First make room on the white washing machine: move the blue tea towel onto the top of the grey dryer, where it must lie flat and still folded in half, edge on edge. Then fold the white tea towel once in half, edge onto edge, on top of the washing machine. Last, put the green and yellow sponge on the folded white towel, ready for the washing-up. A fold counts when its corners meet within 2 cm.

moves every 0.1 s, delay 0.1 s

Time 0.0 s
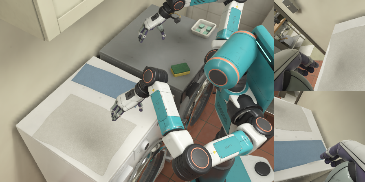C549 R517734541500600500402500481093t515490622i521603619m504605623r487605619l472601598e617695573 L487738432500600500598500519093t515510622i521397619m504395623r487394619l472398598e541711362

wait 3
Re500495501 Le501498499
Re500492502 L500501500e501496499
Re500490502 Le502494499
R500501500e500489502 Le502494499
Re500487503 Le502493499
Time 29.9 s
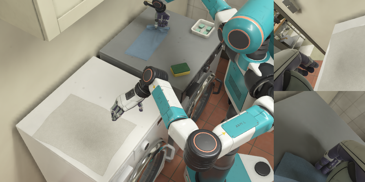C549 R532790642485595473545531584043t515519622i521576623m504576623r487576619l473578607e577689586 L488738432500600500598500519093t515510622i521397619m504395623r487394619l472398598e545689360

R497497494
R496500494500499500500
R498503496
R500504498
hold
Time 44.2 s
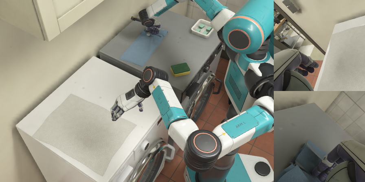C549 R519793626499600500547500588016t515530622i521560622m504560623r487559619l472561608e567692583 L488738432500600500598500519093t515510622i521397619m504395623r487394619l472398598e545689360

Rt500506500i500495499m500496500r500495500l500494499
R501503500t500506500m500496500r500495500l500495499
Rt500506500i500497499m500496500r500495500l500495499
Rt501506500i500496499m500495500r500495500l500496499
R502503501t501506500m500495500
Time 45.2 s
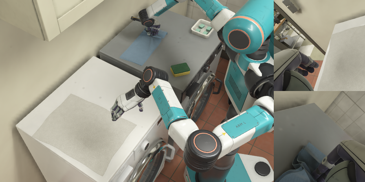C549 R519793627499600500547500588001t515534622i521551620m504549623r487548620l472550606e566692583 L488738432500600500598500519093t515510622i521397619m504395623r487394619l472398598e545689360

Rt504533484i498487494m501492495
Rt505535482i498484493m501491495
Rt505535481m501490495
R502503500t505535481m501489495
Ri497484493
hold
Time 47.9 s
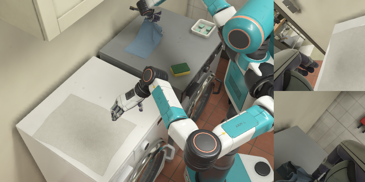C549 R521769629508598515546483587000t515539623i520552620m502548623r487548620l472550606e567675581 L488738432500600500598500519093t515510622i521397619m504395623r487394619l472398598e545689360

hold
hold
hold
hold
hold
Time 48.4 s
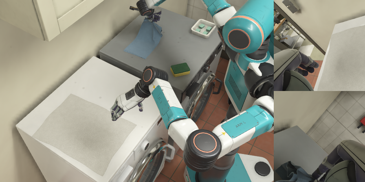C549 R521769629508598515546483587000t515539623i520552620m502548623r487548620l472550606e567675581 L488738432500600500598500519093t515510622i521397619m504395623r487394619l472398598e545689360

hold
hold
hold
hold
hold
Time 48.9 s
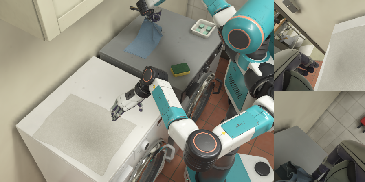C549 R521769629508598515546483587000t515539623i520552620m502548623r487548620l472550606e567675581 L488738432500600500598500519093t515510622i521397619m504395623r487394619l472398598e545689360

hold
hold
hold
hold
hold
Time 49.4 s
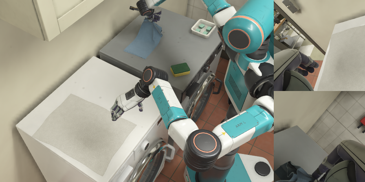C549 R521769629508598515546483587000t515539623i520552620m502548623r487548620l472550606e567675581 L488738432500600500598500519093t515510622i521397619m504395623r487394619l472398598e545689360

R501500502500501496500
R501500504500501491500
R501500505501501487500e484512495
R502500506501501485500
R502500506501501485500
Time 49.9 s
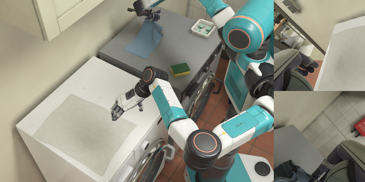C549 R522769631526595516544474586000t515539622i520552620m502548623r487548620l472550606e561680579 L488738432500600500598500519093t515510622i521397619m504395623r487394619l472398598e545689360

R501500505501501487500
R501500504501501490500
R501500502500501493500
hold
R500499500
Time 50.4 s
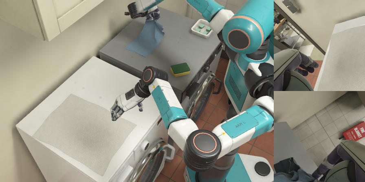C549 R523769633542589516540466585000t515539622i520552620m502548623r487548620l472550606e552684575 L487738432500600500598500519093t515510622i521397619m504395623r487394619l472398598e545689360

hold
hold
hold
hold
hold
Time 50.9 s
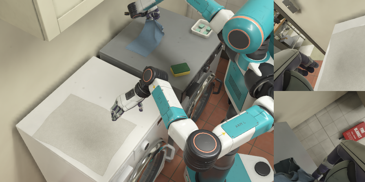C549 R523769633542590516540466585000t515539622i520552620m502548623r487548620l472550606e552684575 L488738432500600500598500519093t515510622i521397619m504395623r487394619l472398598e545689360

hold
hold
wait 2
R499503497501500503500
R497507494502500507500
R496511489502499510500
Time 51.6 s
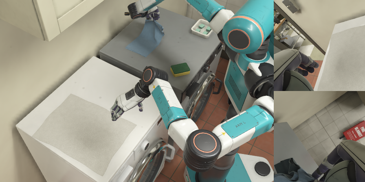C549 R522771632537591517542467585000t515539622i520552620m502548623r487548620l472550606e553684575 L488738432500600500598500519093t515510622i521397619m504395623r487394619l472398598e545689360

R495513486501498512500
R495514485501497512500
R494514485501497511500
R494515485500498510500
R494515486499498508500
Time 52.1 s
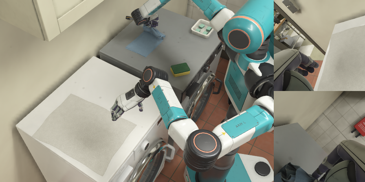C549 R518779624517597520544475586000t515539622i520552620m502548623r487548620l472550606e558683578 L488738432500600500598500519093t515510622i521397619m504395623r487394619l472398598e545689360

R494516487498499506500
R495517488497499505500
R495515490497500504500
R496513493496500503500
R498511496497500502500
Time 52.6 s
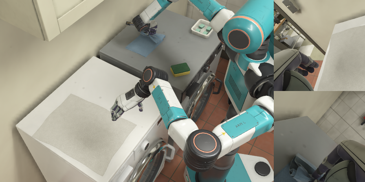C549 R515787618508599515545483588000t515539622i520552620m502548623r487548620l472550606e556686578 L488738432500600500598500519093t515510622i521397619m504395623r487394619l472398598e545689360

R500508498497500502500
R500504499
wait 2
Rt505534481l501500500
Rt503523488i500491496m502498497r499507501l499506501
Rt501499498i501510502m501514501r499516501l498516502
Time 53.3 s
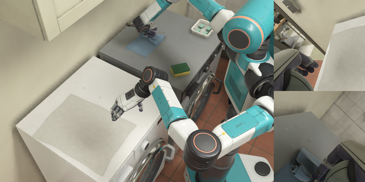C549 R515790617506599513545486588000t515539622i520552620m502548623r487548620l472550606e556687578 L488738432500600500598500519093t515510622i521397619m504395623r487394619l472398598e545689360

Rt500481500i501517502m500525500r500525500l499524501
Rt500477501i500522502m501522500r500521499l501519500
Rt500480501i500517501m501513499r501514499l501513499
Rt500492500i500508501m501507500l502506500
Ri500502500l501503500
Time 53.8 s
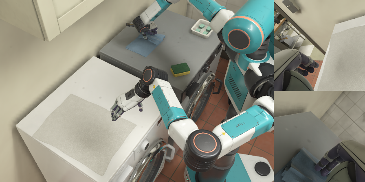C549 R515790617506599513545486588040t515519622i521576623m504573623r487575620l472576607e556687578 L488738432500600500598500519093t515510622i521397619m504395623r487394619l472398598e545689360

hold
Rt500501500m500501500l500501500
hold
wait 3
R500492500
R500484501
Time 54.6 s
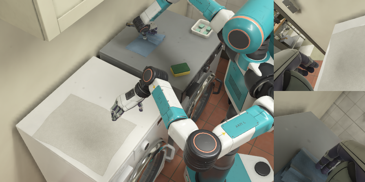C549 R515790617506599513545486588042t515519622i521576623m504576623r487576620l472578607e556687578 L488738432500600500598500519093t515510622i521397619m504395623r487394619l472398598e545689360

R501482504497500502500
R502484509493500504500e527497512
R503490513489500505500e528502512
R503494514487501506500e524506510
R502497513487501507500
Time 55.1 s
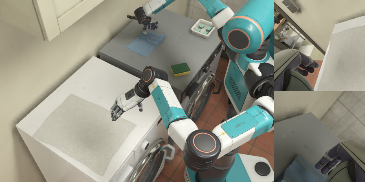C549 R515782621500600500546500589042t515519622i521576623m504576623r487576620l472578607e570687584 L488737433500600500598500519093t515510622i521397619m504395623r487394619l472398598e545689360

R500498512487500507500
R500497511488500506500
R501498509490500505500
R501501508494501504500
R502503507 L500500501
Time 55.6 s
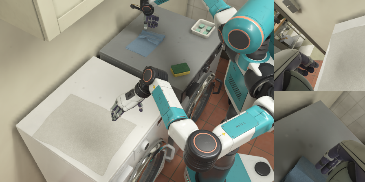C549 R515781626490597480545523586042t515519622i521576623m504576623r487576620l472578607e573686585 L488738432500600500598500519093t515510622i521397619m504395623r487394619l472398598e545689360

R502502504499500500500
hold
hold
hold
R493500504501502500500
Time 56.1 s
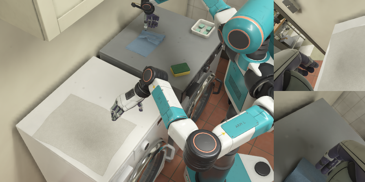C549 R515782628488597477545526585042t515519622i521576623m504576623r487576620l472578607e574687585 L487738432500600500598500519093t515510622i521397619m504395623r487394619l472398598e545689360

R488500511503505499500
R491502515503507499500
R492503514502508499500
R488501510503506499500
R486503509503506498500e473530482 L500500498
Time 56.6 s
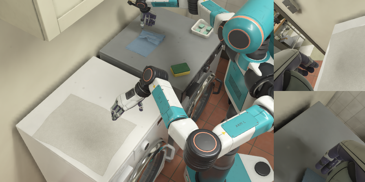C549 R509782634488598482555522581042t515519622i521576623m504576623r487576620l472578607e573714583 L487738432500600500598500519093t515510622i521397619m504395623r487394619l472398598e545689360

R486504512503507498500e465524478
R487506511503507498500e460513477
R491507507
R495508503
R499505502
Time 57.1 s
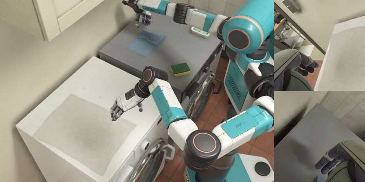C549 R504786639489598486562518576042t515519622i521576623m504576623r487576620l472578607e557721573 L487738432500600500598500519093t515510622i521397619m504395623r487394619l472398598e545689360

hold
hold
hold
R507499496499500501500
R513498491498498502500
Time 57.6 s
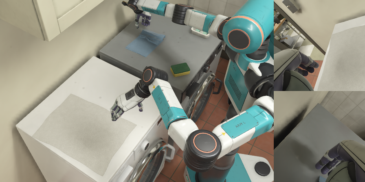C549 R505786638489598486562518576042t515519622i521576623m504576623r487576620l472578607e559722575 L487738432500600500598500519093t515510622i521397619m504395623r487394619l472398598e545689360

R516496489497497503500
R515495487497497503500e535484520 L501499500
R515495487497498502500
R514496487496498502500
R513496488496497502500e520483510
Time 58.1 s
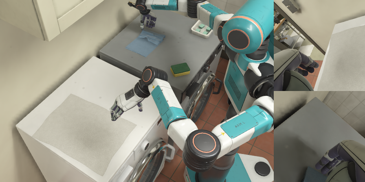C549 R512785632486597482558523578042t515519622i521576623m504576623r487576620l472578607e575716583 L487738432500600500598500519093t515510622i521397619m504395623r487394619l472398598e545689360

R512497489497497502500e521493506 L501499500
R511498489497498501500
R512498490497498501500
R512505492497498501500
R510514494498499501500
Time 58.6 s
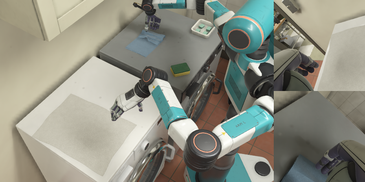C549 R519785626483595475553530579042t515519622i521576623m504576623r487576620l472578607e588715586 L488738432500600500598500519093t515510622i521397619m504395623r487394619l472398598e545689360

R505516496
R502513498
R500507500
R500502500
hold
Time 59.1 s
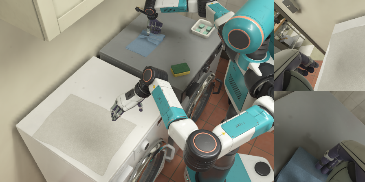C549 R520790625483595474553531579042t515519622i521576623m504576623r487576620l472578607e589717586 L487738432500600500598500519093t515510622i521397619m504395623r487394619l472398598e545689360

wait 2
R500501500
R500502500
R500502500
R501502500
R501503500
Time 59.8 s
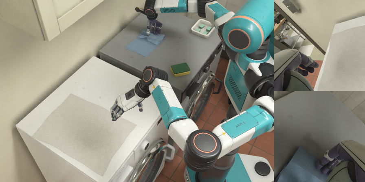C549 R520791625483595475553531579042t515519622i521576623m504576623r487576620l472578607e589717585 L488738432500600500598500519093t515510622i521397619m504395623r487394619l472398598e545689360

hold
R501503500
Rm500502500
hold
Rm500503501
hold
R503503503m500503501
R507503508500500500500i501502500
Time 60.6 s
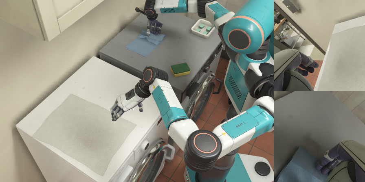C549 R520791625483595475553530580040t515519622i521575623m504574622r487576620l472578607e589717585 L488738432500600500598500519093t515510622i521397619m504395623r487394619l472398598e545689360

R512503513m500504501
R515503517501500499500m500505501
R516503518
R516503518501500499500i500503501
R517503519501500499500m500506502
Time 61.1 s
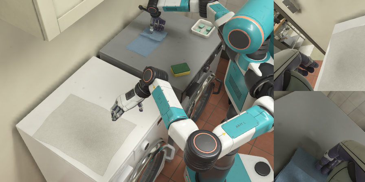C549 R526791633484596476553528580041t515519622i522575623m504575622r487576620l472578607e591718586 L488738432500600500598500519093t515510622i521397619m504395623r487394619l472398598e545689360

R517503519501500499500i500504501
R517503519501500499500i500504500
R517503519501500499500
R516503519501500499500i499503499
R516502518501500499500m500505501
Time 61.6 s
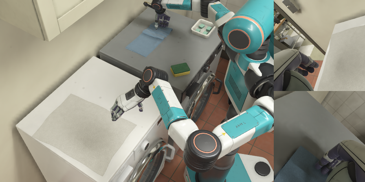C549 R535791644486597479553525581042t515519622i521577623m504576623r487576620l472578607e593718586 L488738432500600500598500519093t515510622i521397619m504395623r487394619l472398598e545689360

R516502518502500499500i500502499
R516502519i500500499m500505500
R515502517501500499500i500498500
R513501514m500505500
R510501511501500500500i500498501
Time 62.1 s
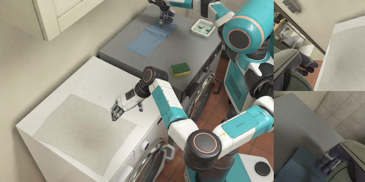C549 R542791653488597481553522582044t515519622i521577623m504578623r487576620l472578607e593718586 L488738432500600500598500519093t515510622i521397619m504395623r487394619l472398598e545689360

R507501508501500500500
R504501504m500503501
R502501502m500502501
hold
Rm500502501
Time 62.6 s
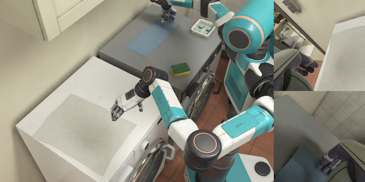C549 R544791656488598482553521582043t515519622i521576623m504577623r487576620l472578607e592718586 L488738432500600500598500519093t515510622i521397619m504395623r487394619l472398598e545689360

Rm500502501
R501503499503500498500
R501505499506500496500m500502501
R501507499510500493500
R502507500512500491500
R507504504513500491500m499504501
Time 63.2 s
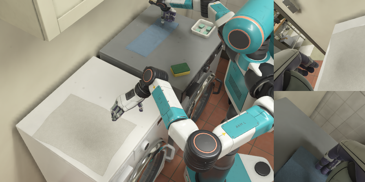C549 R544792656494599492554510583041t515519622i521576623m504575623r487576620l472578607e592718586 L488738432500600500598500519093t515510622i521397619m504395623r487394619l472398598e545689360

R512501509514500492500
R516499513511499493500m499503500
R518501515508498495500m500499499
R518501517506497497500m501498499
R520501517504496497500
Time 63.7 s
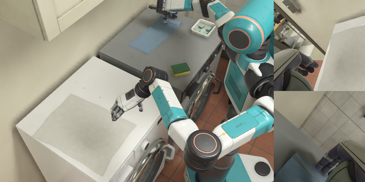C549 R550792662508599513552485584044t515519622i521576623m503578623r487576620l472578607e593717586 L488738432500600500598500519093t515510622i521397619m504395623r487394619l472398598e545689360

R520500518503495498500
R520499518503495498500
R519499517504495498500
R518498517504495499500
R518499518503495499500
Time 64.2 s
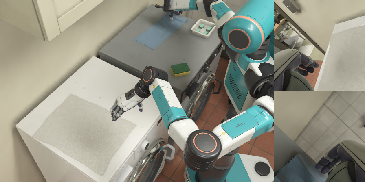C549 R560792672510598520544478587042t515519622i521576623m504577623r487576620l472578607e598717586 L488738432500600500598500519093t515510622i521397619m504395623r487394619l472398598e545689360

R518500518503496498500
R516501516503496498500
R515502514503496499500
R512502511502497499500
R509501507502498499500t500499500
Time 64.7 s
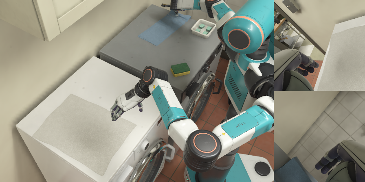C549 R570791681510596526536472589041t515520622i521576623m504577623r487576620l472578607e600718586 L488738432500600500598500519093t515510622i521397619m504395623r487394619l472398598e545689360

R505501504
Rt499498500
hold
Rt499497500
hold
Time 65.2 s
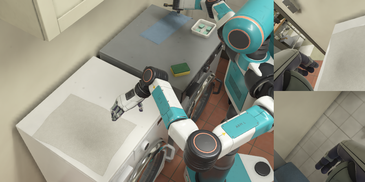C549 R571791683511596527534471589042t515520621i521576623m504577623r487576620l472578607e601718586 L488738432500600500598500519093t515510622i521397619m504395623r487394619l472398598e545689360

R500499500t499497501
R499490498
R496480494e516494501
R487477482498500501500t500501500e522502498
R479479471495500502500e521511495
R473486465493500503500e513520493
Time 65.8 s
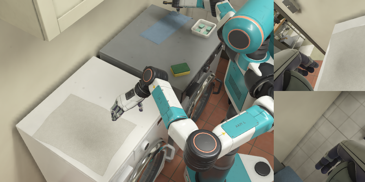C549 R567784678510596525535473590044t515518622i521576623m504577623r487576620l472578607e609718585 L488737432500600500598500519093t515510622i521397619m504395623r487394619l472398598e545689360

R470494461493501503500e505517494
R468498459492500503500
R468499459492500503500
R469499459492500503500
R468499458492500503500
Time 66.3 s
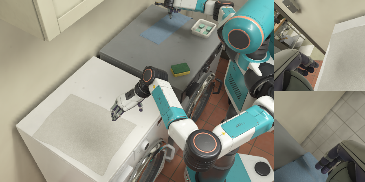C549 R551781656505599512536487592043t515518622i521576623m504577623r487576620l472578607e610724583 L488738432500600500598500519093t515510622i521397619m504395623r487394619l472398598e545689360

R468500459491500503500e489501501
R468502459492500503500e488500501
R467507459494500502500e484500501
R467512461
R472517468
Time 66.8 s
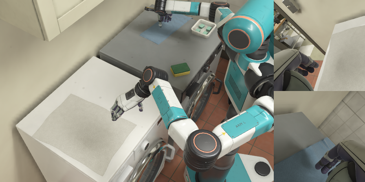C549 R536782636500600501536499593043t515518622i521576623m504577623r487576620l472578607e604725583 L488738432500600500598500519093t515510622i521397619m504395623r487394619l472398598e545689360

R479520475
R489520485
R496517495
R500511499
hold
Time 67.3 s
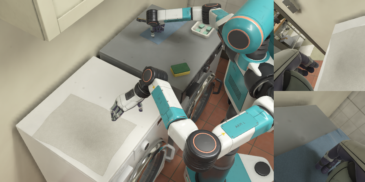C549 R526792625501600500537499593043t515518622i521576623m504577623r487576620l472578607e596727583 L487738432500600500598500519093t515510622i521397619m504395623r487394619l472398598e545689360

R501500500
R499500500t500501500 L499500499
hold
Rt501501500
R500500500
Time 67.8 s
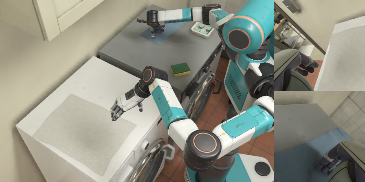C549 R526793625500600500536500593042t514519622i521576623m504577623r487576620l472578607e596728582 L487738432500600500598500519093t515510622i521397619m504395623r487394619l472398598e545689360

R500501500
R501503500t501500500
hold
R502504500
R501503501m500499500
Rt501499500
R501503500m499499500
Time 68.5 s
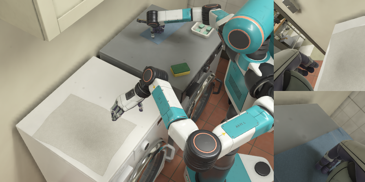C549 R526793625500600500536500593042t515519622i521576623m504576623r487576620l472578607e596728582 L488738432500600500598500519093t515510622i521397619m504395623r487394619l472398598e545689360

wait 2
R500503498
R497502494
R492502490t502499501i501500499
R488502486
R486502483t501498501
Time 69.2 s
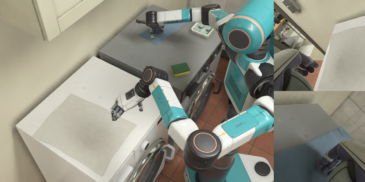C549 R524793622500600500536500593041t515520621i521576623m503576623r487576620l472578607e593728582 L488738432500600500598500519093t515510622i521397619m504395623r487394619l472398598e545689360

R485502482m501499501
R485503482i499500501
R486503482t500497501
R486503481t500496501
R486503481
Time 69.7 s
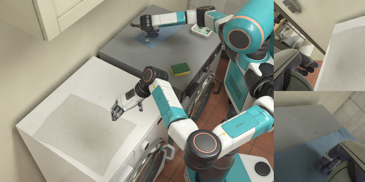C549 R516793614500600501536499593041t516520622i521576623m504576623r487576620l472578607e588730581 L488738432500600500598500519093t515510622i521397619m504395623r487394619l472398598e545689360

R485503482
R485503482m500500499
R486503481
R486503481
R486503483
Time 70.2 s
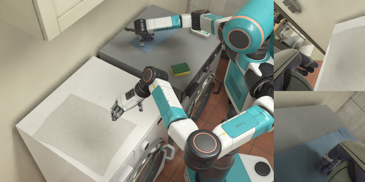C549 R508793603500600500537500593042t515519622i521576623m504576623r487576620l472578607e580734577 L487738432500600500598500519093t515510622i521397619m504395623r487394619l472398598e545689360

R488503485t500497500
R491503487
R492503490t500496500
R495503494
hold
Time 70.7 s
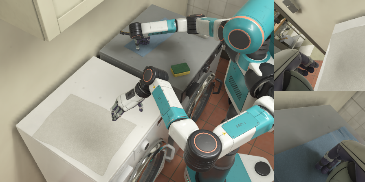C549 R502793597500600500537500593043t515519622i521576623m504576623r487576620l472578607e575737574 L487738432500600500598500519093t515510622i521397619m504395623r487394619l472398598e545689360

Rt500497501
hold
Ri501500499m500500501
R500495499 L501500499
R500485499
